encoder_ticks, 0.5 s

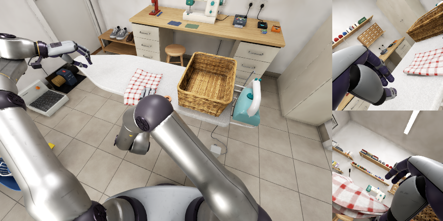R joints -52 70 105 55 -100 -22, 524 94 906, 89 -10 -44, 43 -9 90, 90, tips 17 -2 137, 27 104 138, 6 105 138, -17 105 134. L joints 31 45 47 -132 -79 78, 639 388 1045, 30 -34 -89, -47 75 -45, 12, tips 17 -37 137, 24 -66 138, 5 -66 138, -13 -67 134. Camera 45 0 1436, 61 0 -79, -1 -100 0
1453,2849,3241,2670,908,1794,90,17,-2,137,27,104,138,6,105,138,-17,105,134,2400,2555,2587,549,1155,2933,12,17,-37,137,24,-66,138,5,-66,138,-13,-67,134

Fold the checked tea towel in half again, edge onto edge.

1439,2852,3239,2685,911,1788,90,17,-2,137,27,104,138,5,105,138,-17,105,134,2401,2553,2590,549,1155,2932,12,17,-37,137,24,-66,137,5,-66,138,-13,-67,133
